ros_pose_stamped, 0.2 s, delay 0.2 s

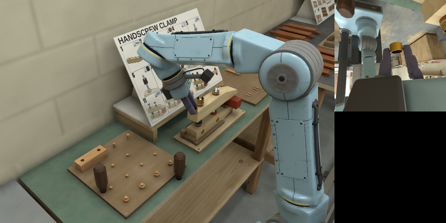R 414 -39 194, -44 -25 -86, 49 -87 0, 24. Base. Camera 16 533 665, 53 -63 -57, -76 -65 0
pose: {position: {x: 0.4135, y: -0.0389, z: 0.1936}, orientation: {x: 0.933, y: 0.247, z: -0.251, w: 0.066}}
gripper: {position: 0.0242}
base: {forward: 0.0000, left: 0.0000, turn_left: 0.000}

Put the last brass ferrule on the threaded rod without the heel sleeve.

pose: {position: {x: 0.4410, y: -0.1326, z: 0.2031}, orientation: {x: 0.933, y: 0.248, z: -0.252, w: 0.068}}
gripper: {position: 0.0000}
base: {forward: 0.0000, left: -0.0001, turn_left: 0.000}
